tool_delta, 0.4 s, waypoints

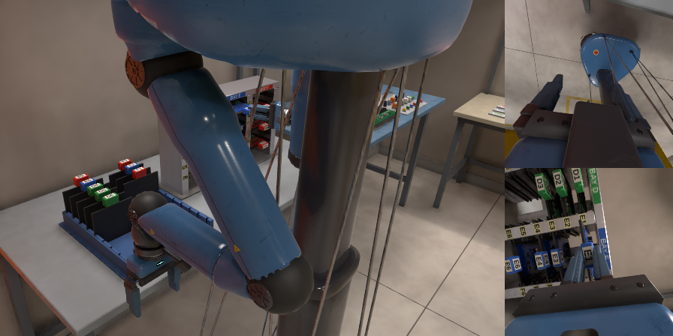R 23 503 1451, -96 -1 29, 1 -100 -1, 20. L -178 667 668, 0 100 0, 65 0 76, 94. Base. Camera 792, 2 45 89, 100 -5 0

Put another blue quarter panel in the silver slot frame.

R476501551500500500480 L500500500 B500500500
